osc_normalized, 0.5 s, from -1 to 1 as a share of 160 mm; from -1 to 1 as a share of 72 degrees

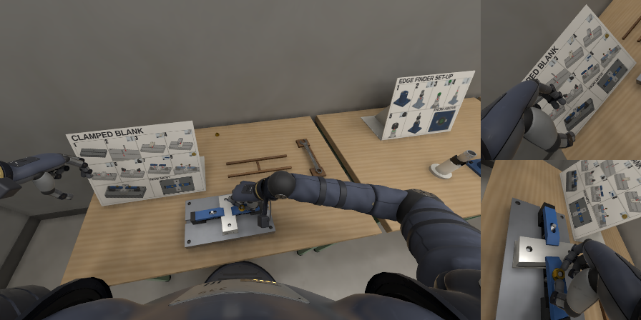R 356 -13 80, -4 -1 -100, 37 93 -3, 8, tips 18 31 106, 18 63 108, 6 44 74, -9 41 67, -20 40 61. L 351 429 273, 0 0 -100, -98 18 0, 49, tips 15 -15 124, 24 -78 125, 6 -79 125, -10 -40 66, -21 -39 60. Base. Camera 124 -2 680, 59 -1 -80, -1 -100 0

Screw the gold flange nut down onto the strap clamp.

[0.000, 0.000, 0.000, 0.000, 0.000, 0.000, 0.91, -0.088, 0.027, -0.004, 0.077, -0.038, -0.001, 0.000, 0.000, 0.000, 0.000, 0.000, 0.000, 0.000, 0.000, 0.000, 0.000, 0.000, 0.000, 0.000, 0.000, 0.000, -0.02, 0.000, 0.000, 0.000, 0.000, 0.000, 0.000, 0.000, 0.000, 0.000, 0.000, 0.000, 0.000, 0.000, 0.000, 0.000, 0.000, 0.000, 0.000]
